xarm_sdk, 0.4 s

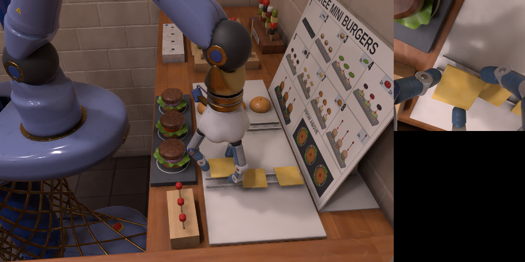R 489 -157 962, 0 -1 -100, 99 13 0, 53, tips 0 -32 146, 31 17 146, -32 18 147. Base. Camera 494 -612 1435, -9 76 -65, 99 10 -2
arm.set_servo_cartesian([489.3, -157.1, 961.7, 179.8, 0.3, 97.2])
arm.set_gripper_position(317)
arm.move_thumb(0.0, -31.8, 146.3)
arm.move_index(30.8, 17.4, 146.5)
arm.move_middle(-31.7, 17.8, 146.6)
base.move(0.0, 0.0, 0.0)

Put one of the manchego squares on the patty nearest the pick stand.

arm.set_servo_cartesian([426.8, -130.0, 984.0, 179.9, 0.2, 95.8])
arm.set_gripper_position(228)
arm.move_thumb(0.0, -29.8, 145.9)
arm.move_index(25.4, 15.2, 145.5)
arm.move_middle(-25.9, 15.7, 145.5)
base.move(0.1, 0.0, 0.0)
